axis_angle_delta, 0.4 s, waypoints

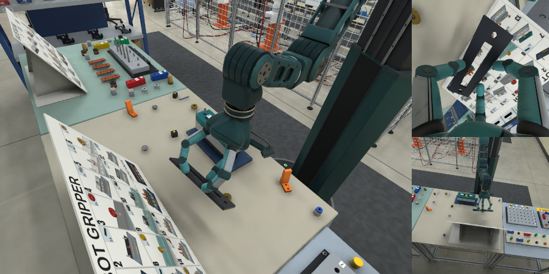R 550 366 159, 54 38 -75, 61 44 66, 58, tips 0 -41 150, 31 18 150, -31 18 149. Base. Camera 595 658 551, -13 -72 -68, -99 14 4

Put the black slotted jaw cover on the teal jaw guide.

position: 0.1 -0.8 0.4; rotation: 0.46 0.40 -0.79 23.8; gripper: 4.2; thumb: 0.0 0.9 -0.3; index: 0.1 -0.5 -0.1; middle: 0.0 -0.6 -0.1
base: 0.0 0.0 0.0
